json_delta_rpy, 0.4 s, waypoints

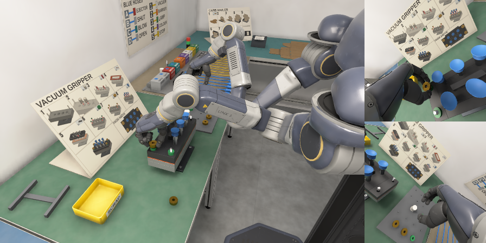R 490 -248 993, 0 0 -100, 98 21 1, 32, tips 15 23 124, 24 70 125, 7 70 126, -10 40 66, -21 39 60. L 515 95 936, -1 -1 -100, -100 -10 1, 18, tips 14 -30 124, 24 -62 125, 7 -64 126, -10 -40 63, -21 -39 57. Base. Camera 210 572 1411, 32 -75 -57, -92 -40 0

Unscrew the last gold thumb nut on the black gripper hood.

{"right": {"position": {"x": 0.1, "y": 0.1, "z": 0.1}, "rotation": {"roll": -0.1, "pitch": 0.0, "yaw": 0.0}, "thumb": {"thumb_x": -0.7, "thumb_y": 0.8, "thumb_z": 0.0}, "index": {"index_x": 0.0, "index_y": 0.1, "index_z": 0.0}, "middle": {"middle_x": 0.0, "middle_y": 0.1, "middle_z": 0.1}, "ring": {"ring_x": 0.0, "ring_y": 0.0, "ring_z": -0.3}, "little": {"little_x": 0.1, "little_y": 0.0, "little_z": 0.1}}, "left": {"position": {"x": 0.0, "y": -0.1, "z": 0.5}, "rotation": {"roll": 0.4, "pitch": -0.4, "yaw": 42.5}, "grip": 0.03, "thumb": {"thumb_x": 3.0, "thumb_y": -17.5, "thumb_z": -5.0}, "index": {"index_x": -1.6, "index_y": 9.5, "index_z": -3.0}, "middle": {"middle_x": -1.1, "middle_y": 9.4, "middle_z": -3.9}, "ring": {"ring_x": 0.0, "ring_y": 0.0, "ring_z": -3.6}, "little": {"little_x": 0.3, "little_y": -0.4, "little_z": -2.8}}, "base": {"forward": -0.1, "left": -0.1, "turn_left": 0.0}}
